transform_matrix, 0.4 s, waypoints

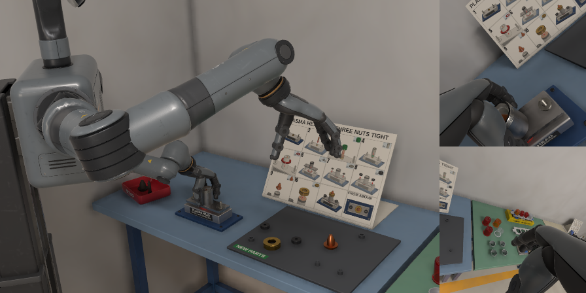R 543 -269 439, 0 0 -100, 100 0 0, 96, tips 17 -13 122, 29 106 123, 6 107 125, -18 107 121. L 401 337 62, 0 1 -100, -78 -63 -1, 52, tips 17 -13 123, 27 -81 125, 6 -80 124, -13 -41 65. Camera 230 -1270 853, 13 93 -35, 98 -16 -7
right matrix: 0.000 1.000 -0.001 0.543 1.000 0.000 0.000 -0.269 0.000 -0.001 -1.000 0.439; gripper: 0.096; thumb: 0.017 -0.013 0.122; index: 0.029 0.106 0.123; middle: 0.006 0.107 0.125; ring: -0.018 0.107 0.121
left matrix: 0.629 -0.777 0.002 0.401 -0.777 -0.629 0.013 0.337 -0.009 -0.010 -1.000 0.062; gripper: 0.052; thumb: 0.017 -0.013 0.123; index: 0.027 -0.081 0.125; middle: 0.006 -0.080 0.124; ring: -0.013 -0.041 0.065

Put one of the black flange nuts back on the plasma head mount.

right matrix: -0.002 1.000 0.000 0.543 1.000 0.002 0.000 -0.269 0.000 0.000 -1.000 0.439
left matrix: 0.629 -0.777 0.002 0.401 -0.777 -0.629 0.013 0.337 -0.009 -0.010 -1.000 0.086; gripper: 0.051; thumb: 0.017 -0.012 0.123; index: 0.027 -0.080 0.125; ring: -0.013 -0.041 0.066
